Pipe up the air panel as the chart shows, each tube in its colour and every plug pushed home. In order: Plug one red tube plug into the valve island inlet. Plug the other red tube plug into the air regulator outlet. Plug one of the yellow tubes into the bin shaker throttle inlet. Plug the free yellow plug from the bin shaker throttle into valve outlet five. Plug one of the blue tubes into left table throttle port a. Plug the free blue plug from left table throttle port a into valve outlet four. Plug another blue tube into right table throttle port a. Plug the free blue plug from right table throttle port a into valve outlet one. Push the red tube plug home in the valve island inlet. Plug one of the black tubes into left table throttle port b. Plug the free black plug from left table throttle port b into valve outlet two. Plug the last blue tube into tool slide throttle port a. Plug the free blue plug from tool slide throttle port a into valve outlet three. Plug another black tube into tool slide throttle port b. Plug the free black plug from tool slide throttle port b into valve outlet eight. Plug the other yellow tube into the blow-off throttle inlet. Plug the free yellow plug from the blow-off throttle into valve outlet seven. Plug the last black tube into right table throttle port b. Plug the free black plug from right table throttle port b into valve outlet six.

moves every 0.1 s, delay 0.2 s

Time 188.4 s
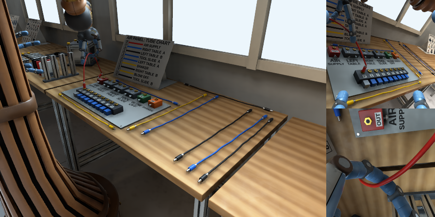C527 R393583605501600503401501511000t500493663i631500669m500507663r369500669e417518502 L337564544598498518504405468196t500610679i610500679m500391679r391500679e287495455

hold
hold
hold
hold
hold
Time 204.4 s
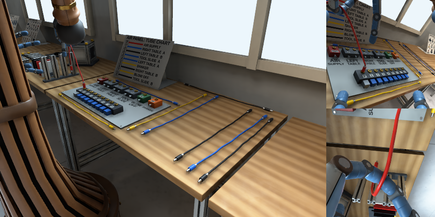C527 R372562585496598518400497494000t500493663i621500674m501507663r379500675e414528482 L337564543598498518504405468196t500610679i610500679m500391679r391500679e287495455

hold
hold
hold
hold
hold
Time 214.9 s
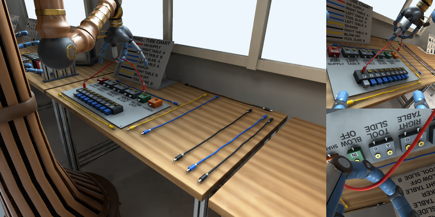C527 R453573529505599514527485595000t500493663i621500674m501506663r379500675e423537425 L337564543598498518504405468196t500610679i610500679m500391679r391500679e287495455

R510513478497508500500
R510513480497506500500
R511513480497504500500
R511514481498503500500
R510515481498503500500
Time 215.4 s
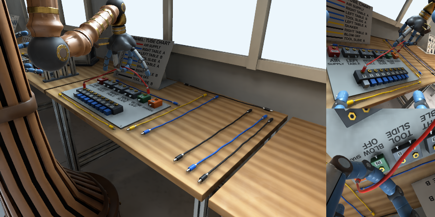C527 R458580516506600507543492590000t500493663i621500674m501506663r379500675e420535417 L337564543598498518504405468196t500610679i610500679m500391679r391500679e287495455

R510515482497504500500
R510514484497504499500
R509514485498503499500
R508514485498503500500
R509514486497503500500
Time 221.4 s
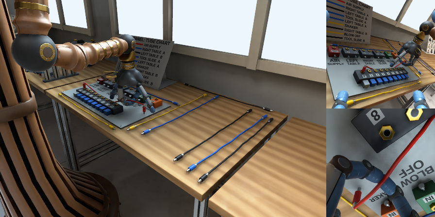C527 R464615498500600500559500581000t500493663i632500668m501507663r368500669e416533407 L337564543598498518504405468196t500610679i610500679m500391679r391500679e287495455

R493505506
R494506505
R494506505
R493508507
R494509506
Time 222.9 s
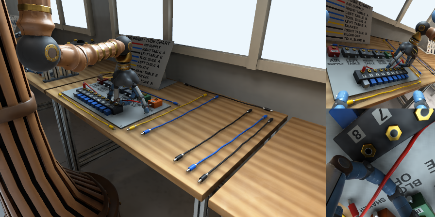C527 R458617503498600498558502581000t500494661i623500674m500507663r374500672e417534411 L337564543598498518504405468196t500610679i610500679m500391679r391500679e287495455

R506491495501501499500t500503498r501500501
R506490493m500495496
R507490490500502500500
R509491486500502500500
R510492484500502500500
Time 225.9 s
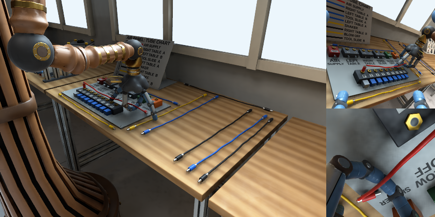C527 R469618491495600503558500582000t500493662i642493661m501507662r378500674e415532405 L337564543598498518504405468196t500610679i610500679m500391679r391500679e287495455

Ri492506506
R502503502i492506506
R502501501
R502498500i492504506
R502493500i492501505
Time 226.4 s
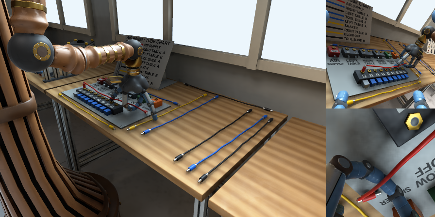C527 R469618492495600503558500581000t500493662i643496660m501507662r378500674e415532405 L337564543598498518504405468196t500610679i610500679m500391679r391500679e287495455

R502490500t500502499i493500505m499497498r498500499
R503490500499500499500i495500503r495500498
R503490500i498500502r493500497
R504489501500499500500r494500496
R505488502i501500500m500497498r496500497
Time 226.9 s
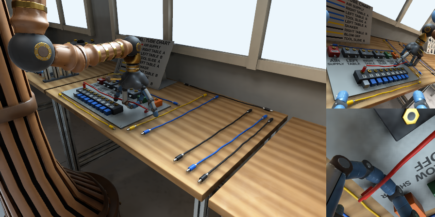C527 R470615491499600500560500580000t500493663i630500669m500507663r377500673e415532405 L337564543598498518504405468196t500610679i610500679m500391679r391500679e287495455

R505488502500499500500r497500498
R504490502
R503493502
hold
hold
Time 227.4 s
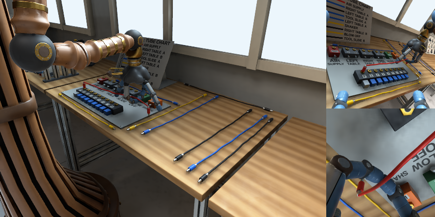C527 R472609492499600500558500581000t500493663i631500669m501507663r369500669e416532406 L337564543598498518504405468196t500610679i610500679m500391679r391500679e287495455

hold
hold
hold
hold
hold
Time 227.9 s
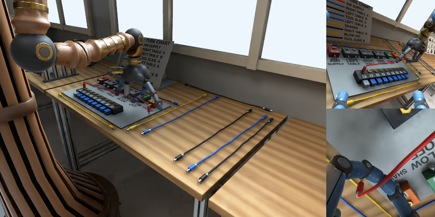C527 R472608492499600500558500581000t500493663i631500669m501507663r369500669e416532406 L337564543598498518504405468196t500610679i610500679m500391679r391500679e287495455

hold
hold
hold
hold
hold
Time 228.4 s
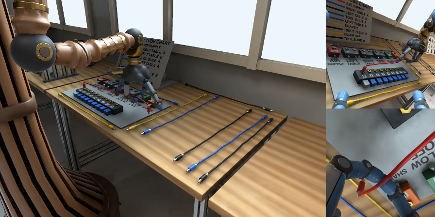C527 R472608492499600500558500581000t500493663i631500669m501507663r369500669e416532406 L337564543598498518504405468196t500610679i610500679m500391679r391500679e287495455

hold
hold
hold
hold
hold
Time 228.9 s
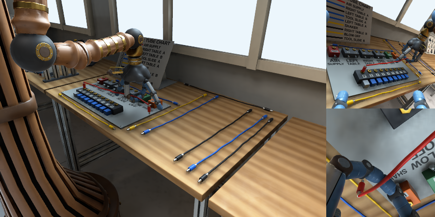C527 R472608492499600500558500581000t500493663i631500669m501507663r369500669e416532406 L337564543598498518504405468196t500610679i610500679m500391679r391500679e287495455

hold
hold
hold
hold
R501499500
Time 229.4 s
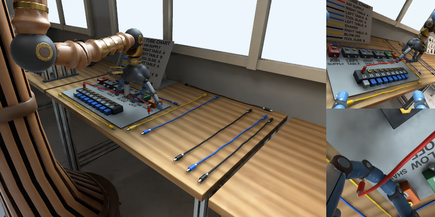C527 R472608492499600500558500581000t500493663i631500669m501507663r369500669e416532406 L337564543598498518504405468196t500610679i610500679m500391679r391500679e287495455

R501495500500499500500
R502490501
R504485502500498500500
R505482504500497500500
R507484506
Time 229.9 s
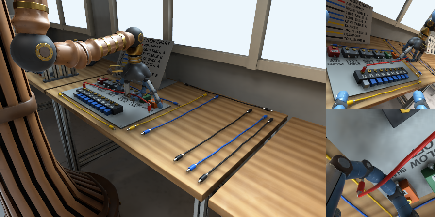C527 R473606492499600500558500582000t500493663i631500669m501507663r369500669e416532406 L337564543598498518504405468196t500610679i610500679m500391679r391500679e287495455

R508488508499498500500
R509491510499496500500
R511494513500494500500
R513496516500493501500
R516495521500493500500
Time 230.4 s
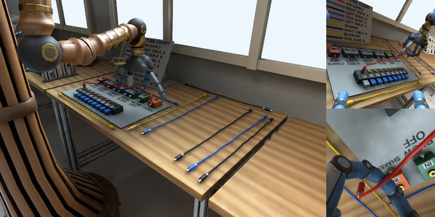C527 R477598496500600500553500585000t500493663i631500669m501507663r369500669e418534411 L337564543598498518504405468196t500610679i610500679m500391679r391500679e287495455

R517496525500492500500
R518497527500492500500
R518497529500492500500
R517497528500492499500
R514499527500494499500
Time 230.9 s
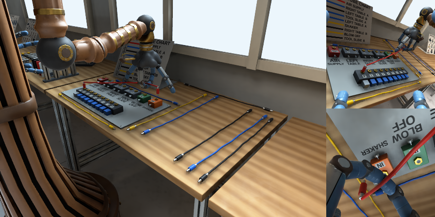C527 R485596508499600500541501591000t500493663i631500669m501507663r369500669e424537426 L337564543598498518504405468196t500610679i610500679m500391679r391500679e287495455

R511500525500496500500
R509501524500497500500
R508502525500497499500r501500500
R508503526
R507504525500498500500r499500500
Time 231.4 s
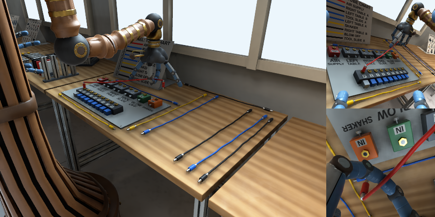C527 R493596522499600499531501595000t500493663i631500669m501507663r369500669e428537442 L337564543598498518504405468196t500610679i610500679m500391679r391500679e287495455

R507504525501498500500
R507504524501498499500i499500501m499496497r501500500
R506505521t500503498i497500502r501500500
R504506517500499500500i495500503m500495496r501500501
R504507513500500500500r505500503
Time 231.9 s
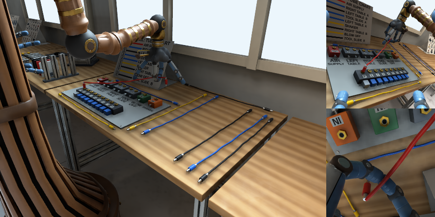C527 R497598536499600499527501596000t500493663i631500669m500507663r369500669e432536456 L337564543598498518504405468196t500610679i610500679m500391679r391500679e287495455

R504508511501503499500i495500503
R504511508501505499500i495500503r502500501
R504512507501506500500i497500502m499496497r502500501
R502510504500505500500i500500499
R501507502500503500500i501500499r502500501
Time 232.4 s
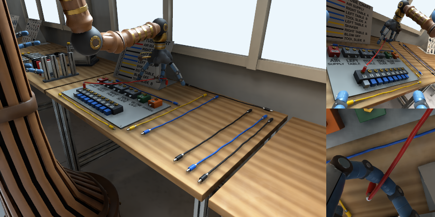C527 R499603544500600499530501595000t500493663i624500673m501507662r375500672e434534463 L337564544598498518504405468196t500610679i610500679m500391679r391500679e287495455

R501503500
R500501499t500502498i503500498m500497498r498500499
Ri505500497r496500497
Ri505500497r495500497
Ri505500498r496500497
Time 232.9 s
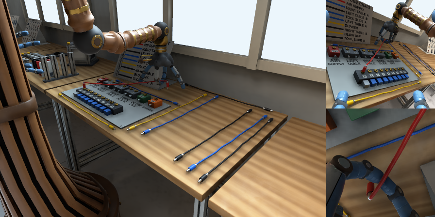C527 R500607545499600499535501594000t500493663i624500673m500507663r375500673e435534465 L337564544598498518504405468196t500610679i610500679m500391679r391500679e287495455

Rt500502499i503500498r497500498
R500499499i502500499
Rr498500499
hold
hold
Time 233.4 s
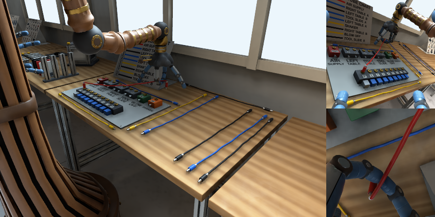C527 R500607545499600499535501594000t500493663i630500669m500507663r370500669e435534465 L337564544598498518504405468196t500610679i610500679m500391679r391500679e287495455

hold
hold
hold
hold
hold
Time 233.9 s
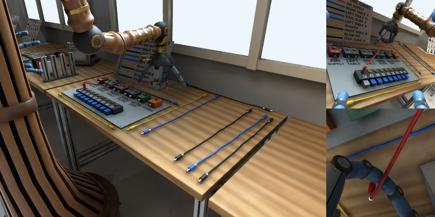C527 R500607545499600499535501594000t500493663i631500669m500507663r368500668e435534465 L337564544598498518504405468196t500610679i610500679m500391679r391500679e287495455

hold
hold
hold
hold
hold
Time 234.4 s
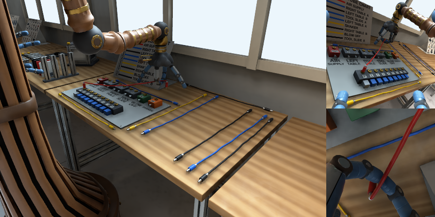C527 R500607545499600499535501594000t500493663i631500669m500507663r368500668e435534465 L337564544598498518504405468196t500610679i610500679m500391679r391500679e287495455

hold
hold
hold
hold
hold
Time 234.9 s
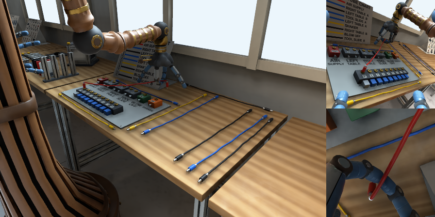C527 R500607545499600499535501594000t500493663i631500669m500507663r368500668e435534465 L337564544598498518504405468196t500610679i610500679m500391679r391500679e287495455

hold
hold
hold
hold
hold
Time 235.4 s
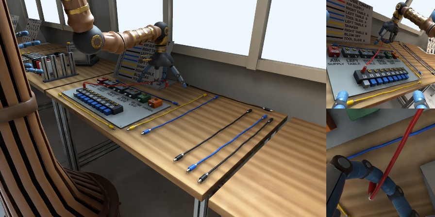C527 R500607545499600499535501594000t500493663i631500669m500507663r368500668e435534465 L337564544598498518504405468196t500610679i610500679m500391679r391500679e287495455

hold
hold
hold
hold
hold
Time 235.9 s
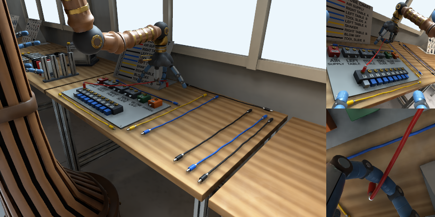C527 R500607545499600499535501594000t500493663i631500669m500507663r368500668e435534465 L337564544598498518504405468196t500610679i610500679m500391679r391500679e287495455

hold
hold
hold
hold
hold
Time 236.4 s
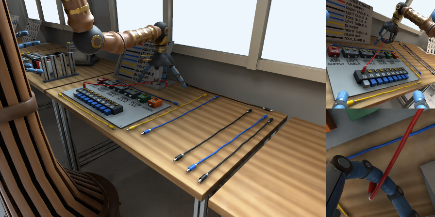C527 R500607545499600499535501594000t500493663i631500669m500507663r368500668e435534465 L337564544598498518504405468196t500610679i610500679m500391679r391500679e287495455

hold
hold
hold
hold
hold
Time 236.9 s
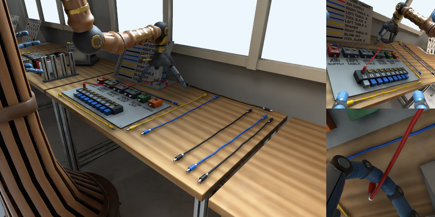C527 R500607545499600499535501594000t500493663i631500669m500507663r368500668e435534465 L337564544598498518504405468196t500610679i610500679m500391679r391500679e287495455

hold
hold
hold
R502500499
R505501499
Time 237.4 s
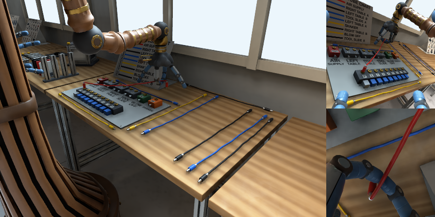C527 R500607545499600499535501594000t500493663i631500669m500507663r368500668e435534465 L337564544598498518504405468196t500610679i610500679m500391679r391500679e287495455

R507503499
R507504499
R506504499
R504505499
R503506499
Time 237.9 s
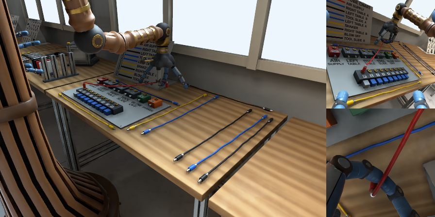C527 R502608545499600499535501594000t500493663i631500669m500507663r368500668e436533466 L337564544598498518504405468196t500610679i610500679m500391679r391500679e287495455

R503508499
R502509499
R502509499
R500509499
R499509499t500503498i499500500r501500501
